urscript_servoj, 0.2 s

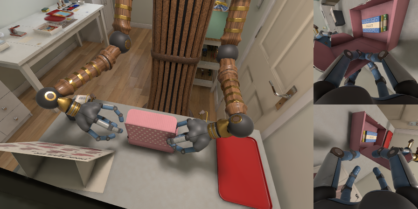R joints 5 18 15 72 41 -112 -70, 610 -192 153, -14 75 -65, 55 60 57, 67, tips 0 -37 178, 38 0 178, 0 49 178, -40 0 178. L joints 20 10 -19 83 53 -92 -48, 615 65 150, 1 -77 -64, -66 47 -58, 6, tips 0 8 175, 10 0 174, -3 -18 172, -15 -2 175. Torso joints 617. Base. Camera 948 48 751, -65 -11 -75, -20 98 3
servoj([0.0929, 0.3154, 0.2599, 1.2643, 0.7096, -1.9588, -1.2225]) # right
rq_move(168) # right
set_thumb([0.000, -0.037, 0.178]) # right
set_index([0.038, 0.000, 0.178]) # right
set_middle([0.000, 0.049, 0.178]) # right
set_ring([-0.040, 0.000, 0.178]) # right
servoj([0.3568, 0.1744, -0.3337, 1.4409, 0.9328, -1.6004, -0.8383]) # left
rq_move(247) # left
set_thumb([0.000, 0.008, 0.175]) # left
set_index([0.010, 0.000, 0.174]) # left
set_middle([-0.003, -0.018, 0.172]) # left
set_ring([-0.015, -0.002, 0.175]) # left
set_torso([0.617])
set_base([0.000, 0.000, 0.0000])

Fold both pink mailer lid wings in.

servoj([0.1137, 0.3235, 0.2607, 1.2528, 0.6940, -1.9702, -1.2416]) # right
rq_move(165) # right
set_thumb([0.000, -0.041, 0.179]) # right
set_index([0.040, 0.000, 0.179]) # right
set_middle([0.000, 0.047, 0.179]) # right
set_ring([-0.042, 0.000, 0.178]) # right
servoj([0.3574, 0.1708, -0.3334, 1.4463, 0.9296, -1.5970, -0.8360]) # left
rq_move(255) # left
set_thumb([-0.002, -0.012, 0.160]) # left
set_index([-0.014, 0.000, 0.157]) # left
set_middle([0.007, -0.016, 0.171]) # left
set_ring([0.009, 0.009, 0.158]) # left
set_base([0.000, 0.000, 0.0001])
